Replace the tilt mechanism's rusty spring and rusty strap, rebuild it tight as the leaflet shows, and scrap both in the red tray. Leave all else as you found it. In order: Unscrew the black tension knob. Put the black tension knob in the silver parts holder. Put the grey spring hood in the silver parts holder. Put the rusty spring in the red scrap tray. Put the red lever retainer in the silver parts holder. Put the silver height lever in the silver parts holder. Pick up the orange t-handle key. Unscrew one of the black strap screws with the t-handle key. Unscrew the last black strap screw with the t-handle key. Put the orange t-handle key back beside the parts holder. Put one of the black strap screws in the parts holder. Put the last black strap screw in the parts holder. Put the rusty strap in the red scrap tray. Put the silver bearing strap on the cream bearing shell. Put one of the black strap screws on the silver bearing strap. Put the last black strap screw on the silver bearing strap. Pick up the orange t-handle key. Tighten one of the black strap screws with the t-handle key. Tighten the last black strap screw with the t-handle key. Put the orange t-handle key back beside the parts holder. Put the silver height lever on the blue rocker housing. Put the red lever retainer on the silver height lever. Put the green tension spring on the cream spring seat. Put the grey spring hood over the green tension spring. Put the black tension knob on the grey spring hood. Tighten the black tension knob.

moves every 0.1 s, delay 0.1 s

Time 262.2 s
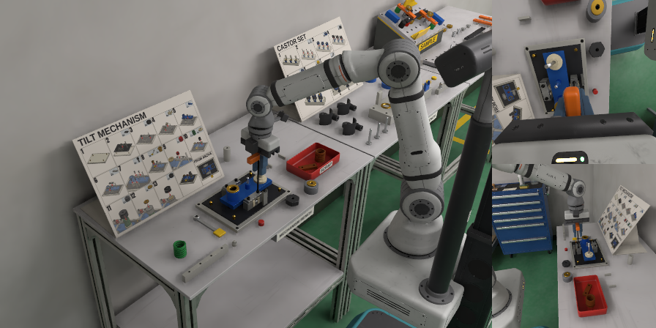C535 R509741586500600500554500416017e592644565

R500501498500560500500
R500501498500560500500
R499501499499561500500
R499501499499561500500
R499501499500560500500
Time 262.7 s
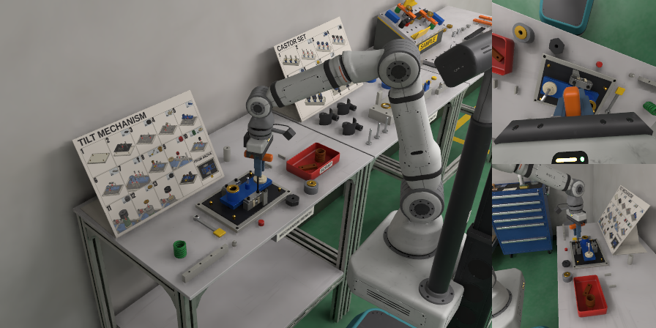C535 R509741585500600500448500415017e592644564

R499501499500560500500
R498501500500560500500
R498501500500560500500
R498501500500560500500
R498501501500561501500
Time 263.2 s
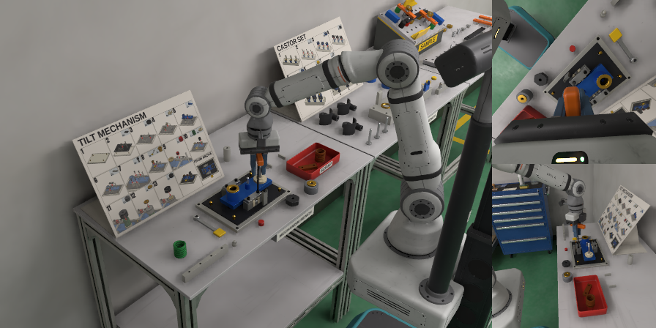C535 R508741584500600500400500509017e591644564

R499501501500561500500
R499501502500560500500
R499501502500560500500
R499501502500560500500
R500501502500556500500
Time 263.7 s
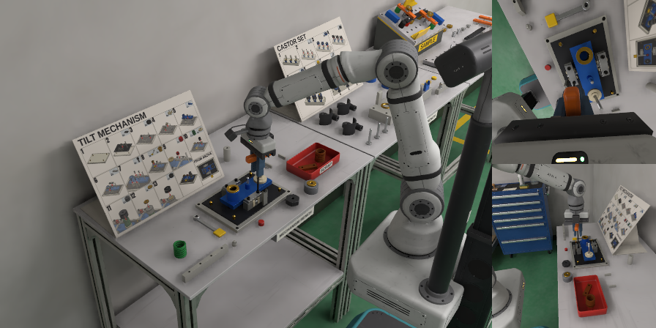C535 R508741585499600500464500593017e590644565

R500501502500536500500
hold
hold
hold
R500497500500490500500
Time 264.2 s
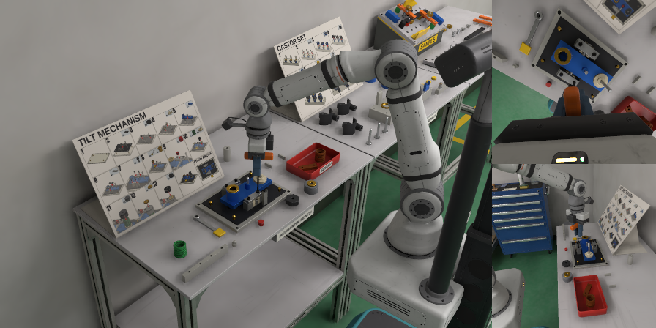C535 R508741585499600500507500600017e590644565

R500494500501478500500
R501495499501462500500
R501498498500448500500
R501499498500441500500
R501499499500440500500
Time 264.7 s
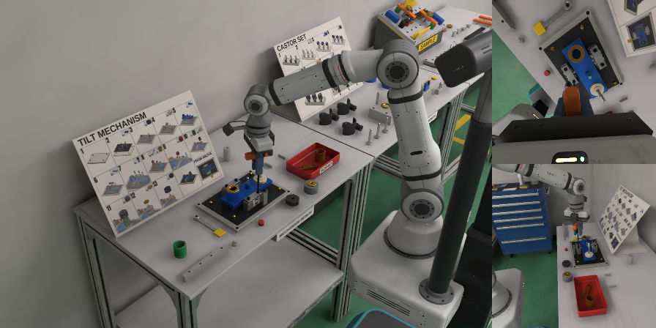C535 R508739585500600500446500584017e591644564

R502500499500440500500
R502500499500440500500
R502500500501440500500
R502500500501440500500
R502500500500440500500
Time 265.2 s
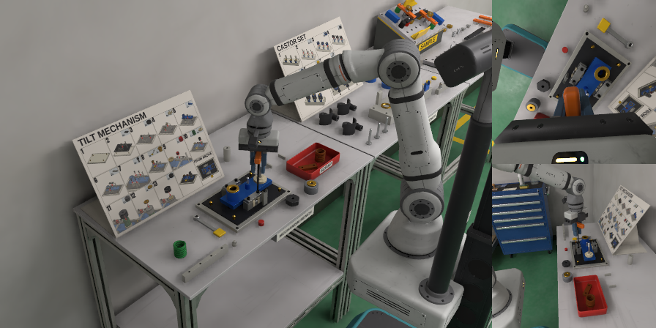C535 R509739584499600500401499489017e592644564

R502499501500440500500
R502499502501440500500
R501500502501439500500
R500500502501439499500
R500500502501440499500
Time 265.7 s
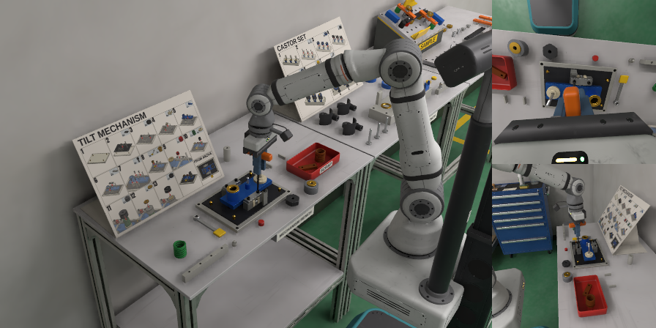C535 R509739585499600500467500406017e592644564

R500500501500440500500
R500500501500440500500
R499499502500440500500
R499499502500440500500
R499500501501440500500
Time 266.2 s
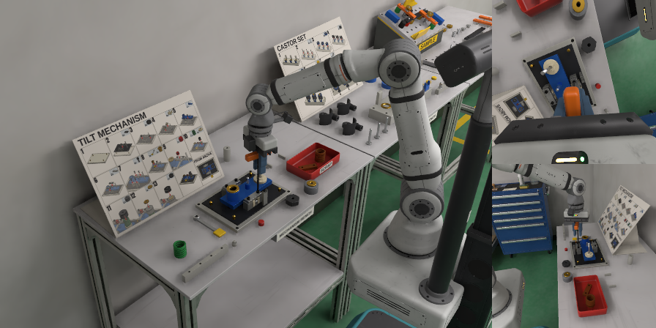C535 R509739586500600500570500429017e592644565

R498500500501439500500
R498500500500439500500
R498500500500441500500
R499499500500450501500
R499500499500461501500
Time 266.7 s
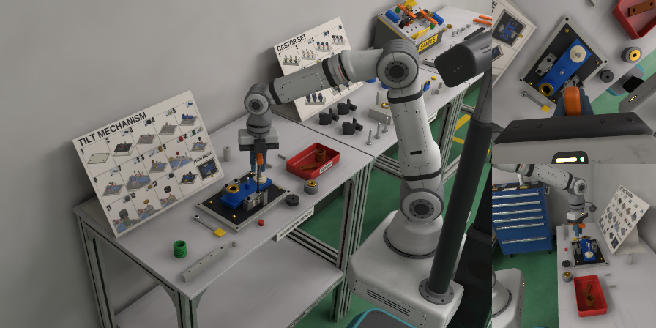C535 R508739586500600500595500530017e591644565

R500503500500478500500
R500506500500492500500
hold
R500501500
hold
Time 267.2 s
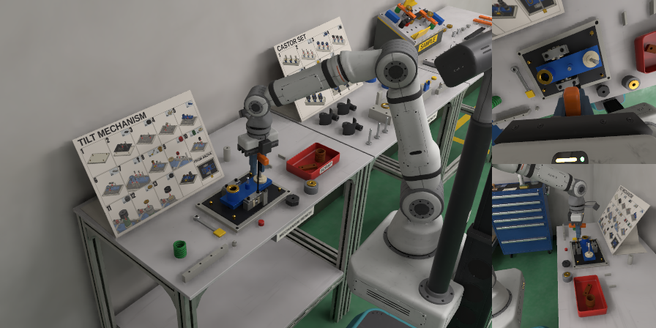C535 R508741586499600500584501555017e591644565

hold
R501501500500524500500
R501501501500549500500
R502501500500559500500
R502501500499560500500
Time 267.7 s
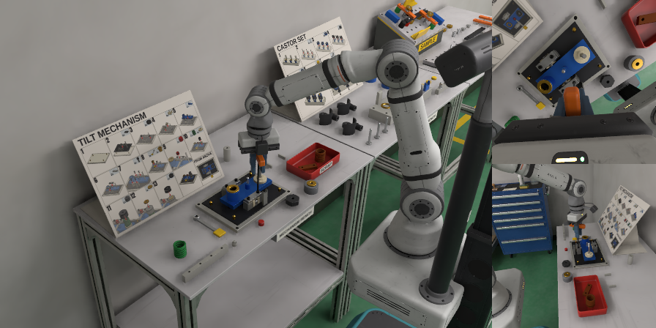C535 R508741586499600500600501502017e591644565

R502501499499560500500
R501501499499560500500
R501500499499559499500
R501501499499559500500
R500501498500559500500
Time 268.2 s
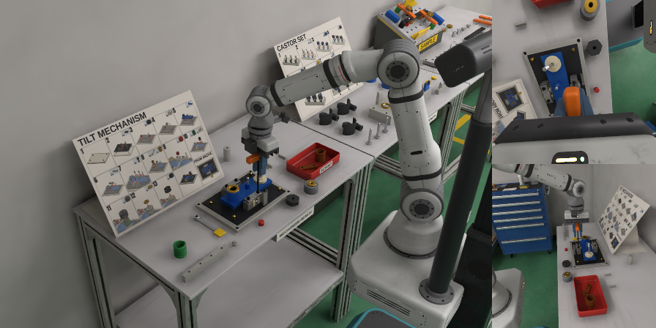C535 R509741586500600500547500412017e592644565

R500501498500560500500
R500501498499560500500
R499501499499559501500
R499501499500559500500
R498500499500559500500
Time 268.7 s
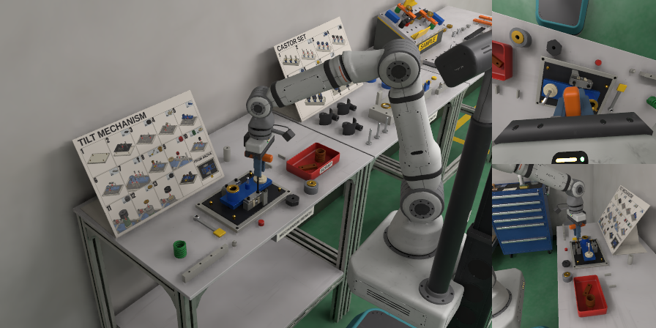C535 R509741585500600500442500418017e592644564

R498501499500559501500
R498501500500560501500
R498501500500560500500
R498501500500556500500
R499501501500541501500
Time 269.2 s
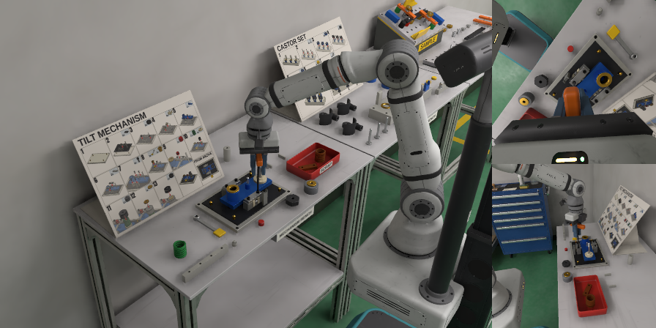C535 R508741584500600500401500513017e591644564

R499501501500526501500
R499501501500519500500
R499501501500517500500
R500501500500517500500
R500501500500517500500
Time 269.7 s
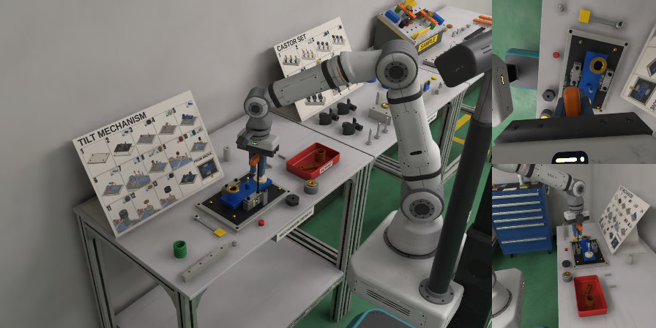C535 R508741584500600500413500549017e591644564

R500501500500513500500
R500501500500509500500
R500501500500507501500
R500501500500506501500
R500501501500506500500
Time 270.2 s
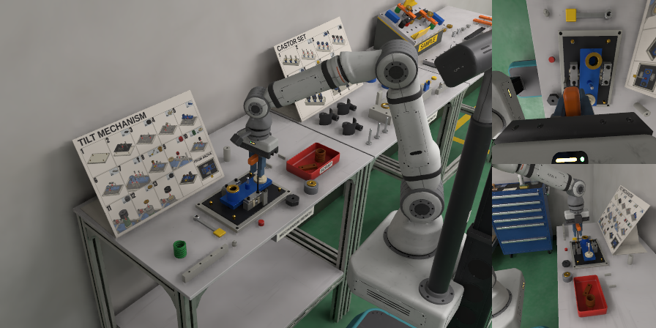C535 R508741584499600500422500563017e591644564

R500501501500506500500
R501501500500506500500
R501501500500506500500
R500501501500507500500
R500501501500507500500
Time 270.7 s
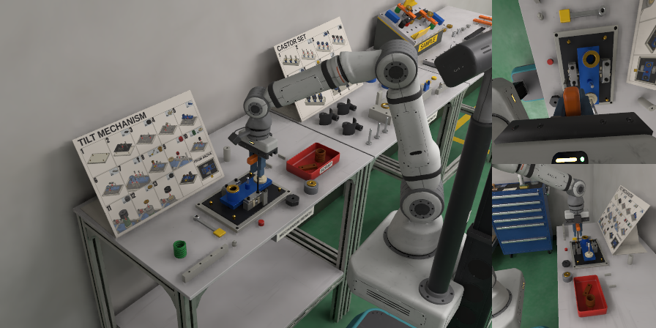C535 R508741584500600500429500570017e590644564

R501501501500507500500
R501501500500507501500
R501501500500507500500
R500500500500498500500
hold
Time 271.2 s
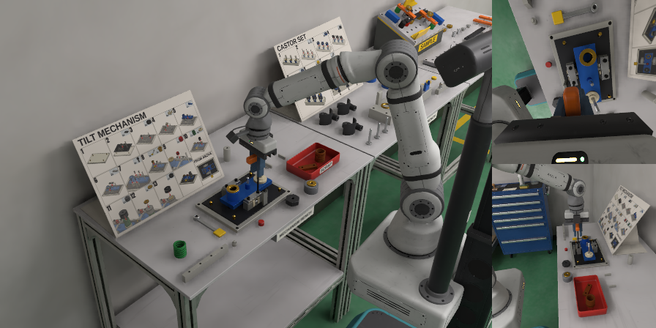C535 R508741585500600500434500575017e590644564

hold
hold
hold
R500500500500495500500
R500499500500490500500
R500497500500492500500
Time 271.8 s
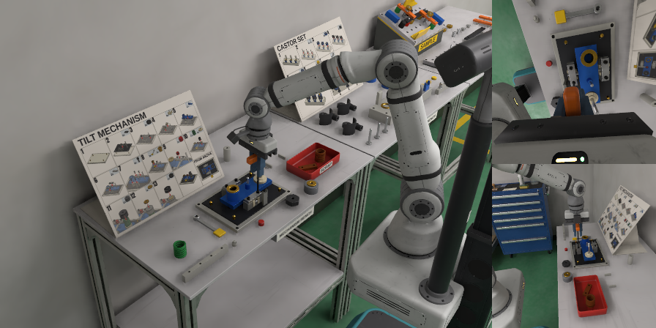C535 R508741585499600500429499570017e591644564

R500494500
hold
hold
hold
R501489500500496499500
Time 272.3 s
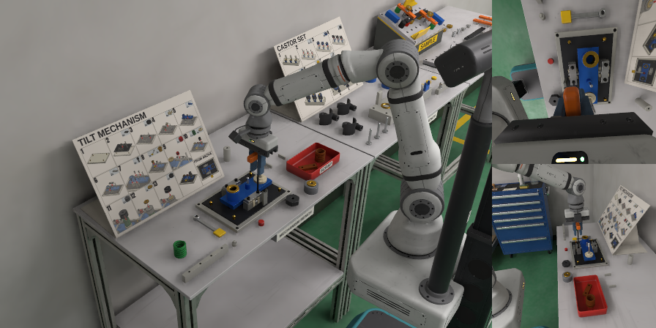C535 R508739585499600500426499567017e591644564

R500478502500491499500
R496470510500480500500
R493470519500469500500
R490479527500463500500
R488490531500461500500
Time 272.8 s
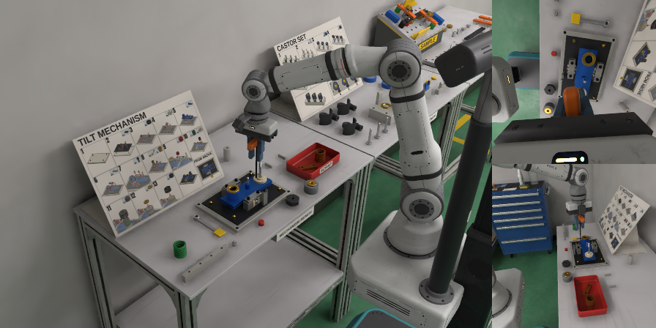C535 R506727590500600500407500537017e591644566

R487497532500460500500
R488499531500460500500
R489499529501460500500
R489500528501459500500
R489500527501459500500
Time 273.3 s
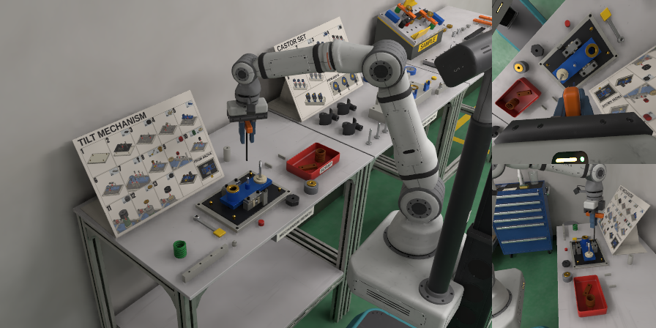C535 R499726606500600500407500464017e582648573

R490500526500460500500
R490500526500460500500
R489500527500459500500
R489500527500459500500
R489500527501460501500
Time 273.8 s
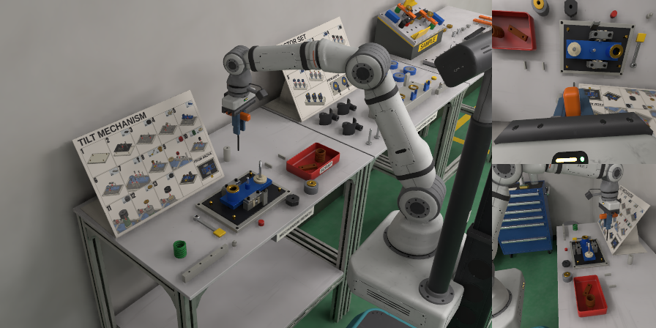C535 R493726621501600499457500410017e574654581

R490500528501460501500
R489500529500460500500
R488501531500460500500
R488504532500459500500
R489512530501460500500
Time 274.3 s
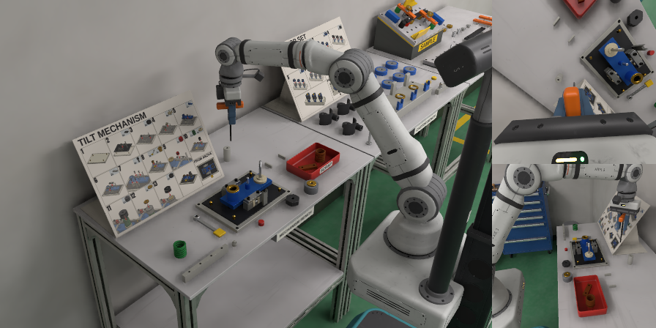C535 R487726637500600499529499404017e565663591

R490522526501463501500
R493527516500472501500
R497525508500481500500
R500519502501490500500
R500512500
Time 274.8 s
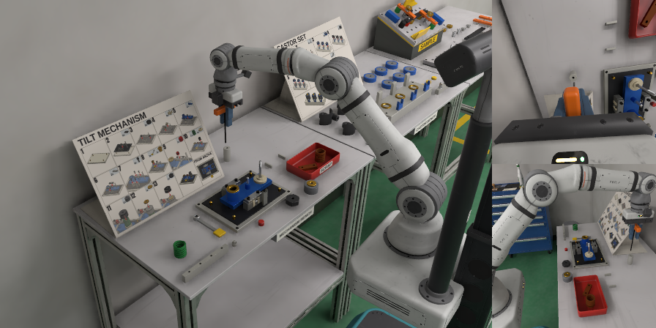C535 R483738646500600500573499432017e560669596

hold
R500501499
hold
hold
hold
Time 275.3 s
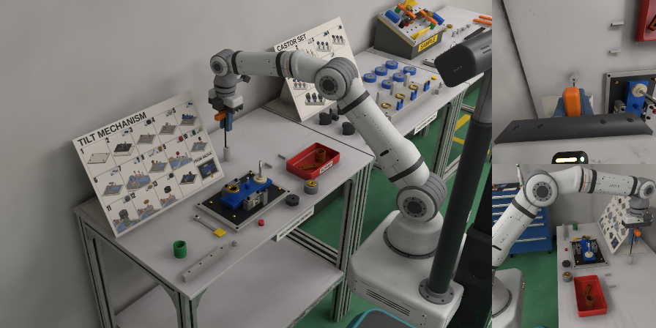C535 R483740646500600500574500433017e560669596

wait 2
R501500501
R502501503
R503501504
R503502503
R502504501
R501505500
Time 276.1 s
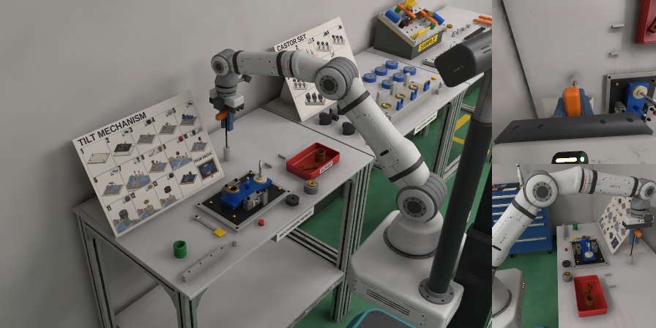C535 R484741647500600500574500433017e561669596

R500505500
R500504500
hold
R500501500
hold
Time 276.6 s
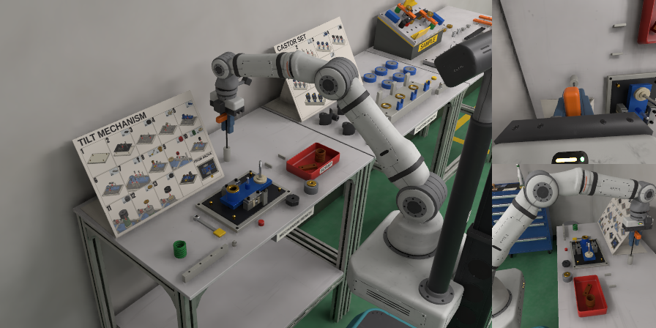C535 R484743647500600500574500433017e561670597

hold
R501507500
R501516500
R500522501
R500522501
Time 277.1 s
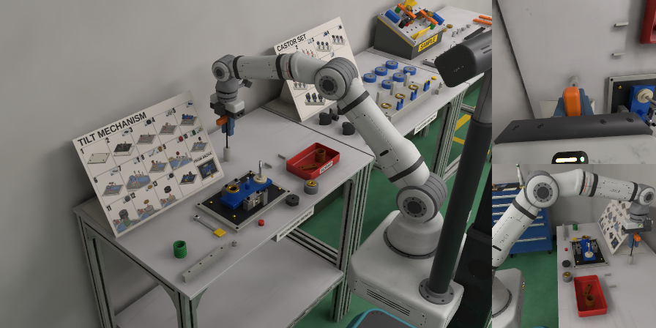C535 R484748647500600500574500433017e560671597

R500516500
R501509500
R500503500
R500501500
hold
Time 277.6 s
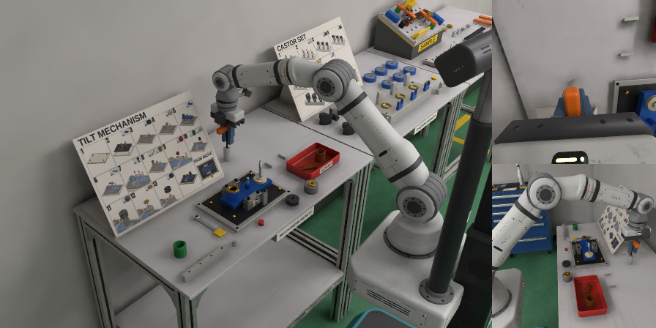C535 R484754648500600500574500433017e559672598

hold
R500501500500500500518
hold
hold
hold
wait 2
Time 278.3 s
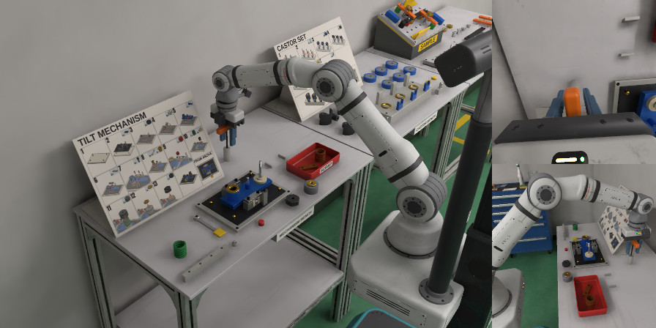C535 R484754648500600500574500433035e559672598

hold
hold
R501488500
R501476500
R500462500
R500454499500501500500
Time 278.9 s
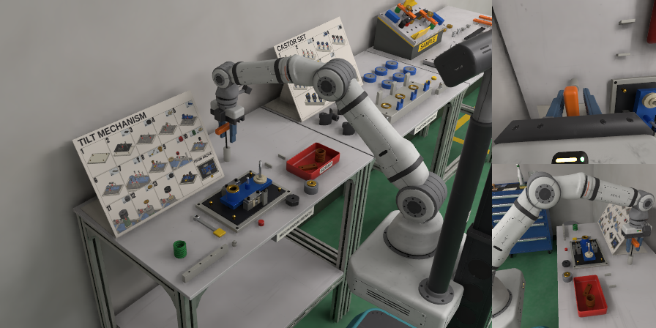C535 R484748648500600500574500433035e560670597

R499453495500504500500
R499459489500508500500
R496474478500511500500
R493491467499514500497
R491505457499518500500
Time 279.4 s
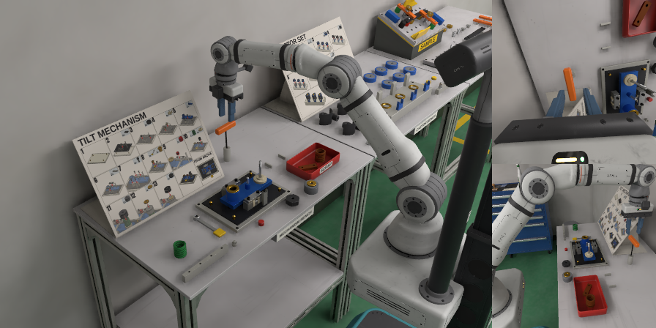C535 R483728641500600500564501423035e563665591

R490513452500522500500
R490516450500525500500
R489517450500526500500
R489516450499528500500
R490516450499529500497
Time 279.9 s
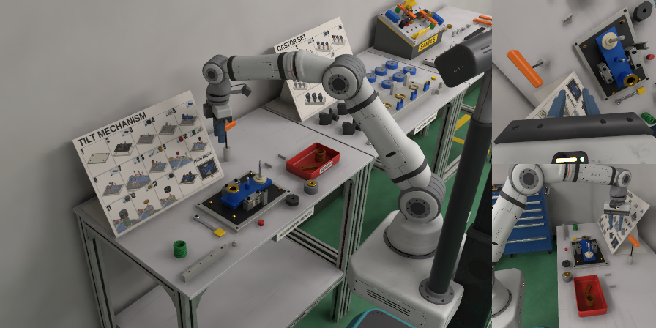C535 R477735615500600501526501403032e563661579

R490516450499529500500
R490517450500529500500
R490517450500528500500
R490516450499527500500
R490516451499526500500
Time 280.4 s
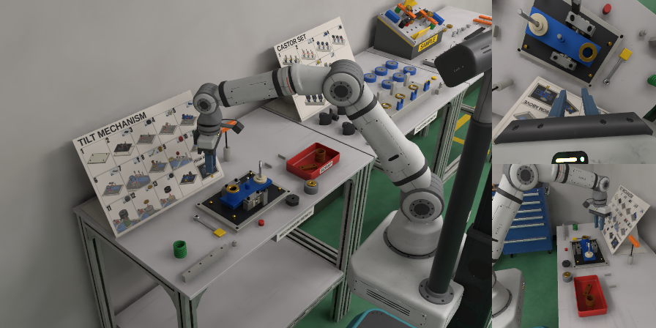C535 R472745588500600500473500404029e560661569

R489518452500524500500
R491525456500522500500
R493532464499519501500
R496532478499514501500
R498528490500509500500
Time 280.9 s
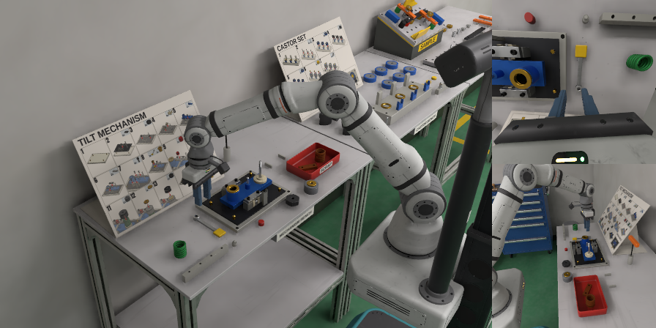C535 R468758566500600500438500422029e554665561

R499520497500504500500
R500513500
R500505500
hold
hold
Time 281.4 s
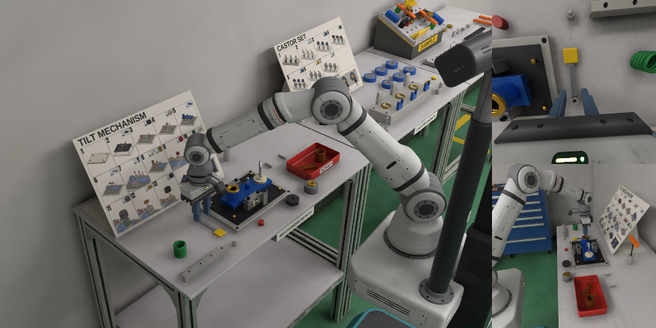C535 R468766564500600500433500426029e552667560

hold
hold
R500507500500501500500
R500514500
R500514500
R501509500
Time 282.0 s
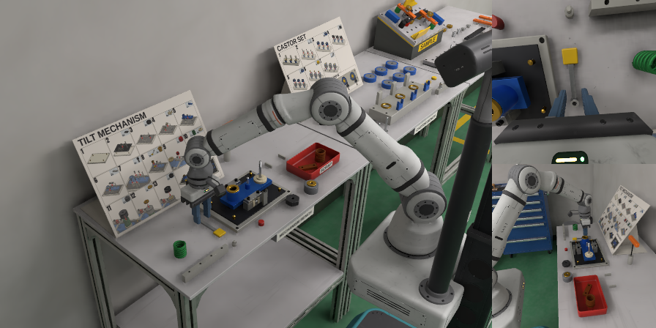C535 R468769564500600500433500426029e550668560

R501504500
hold
hold
R500499500500500500471
hold
